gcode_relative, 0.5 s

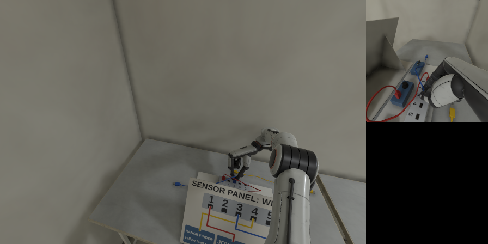R 591 15 82, -56 4 -83, 6 100 1, 0, tips 23 55 176, 24 77 178, 9 64 89, -14 60 80, -31 59 73. Base. Camera 27 177 815, 79 19 -58, 24 -97 0

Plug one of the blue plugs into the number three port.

G91 G1 X0.0 Y0.4 Z7.3
M100 (ring) 0.4 1.5 -0.5
